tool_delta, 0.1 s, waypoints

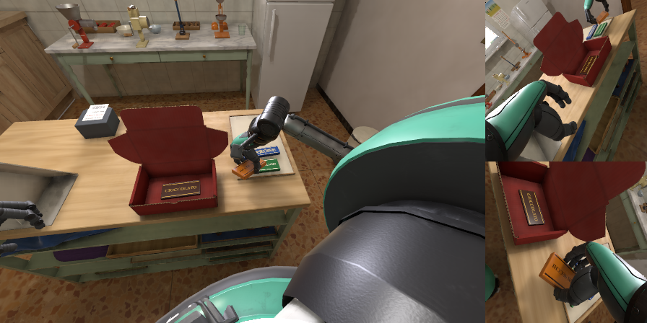R 26 443 356, 22 97 -8, -72 22 66, 50, tips 15 13 124, 21 78 125, 4 79 125, -13 75 122, -28 75 110. L -437 394 128, 6 99 12, -45 13 -88, 36, tips 15 -22 124, 24 -72 126, 6 -72 125, -10 -40 66, -21 -39 60. Base. Head -35 48. Camera 1390, 2 77 64, 100 -2 0

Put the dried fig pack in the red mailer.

R552518485504494527486t501516498i500492499m500495500r501498499l500500500 L500500500500500500501t500500500i500499500m500500500r500500500l500500500 B500500501
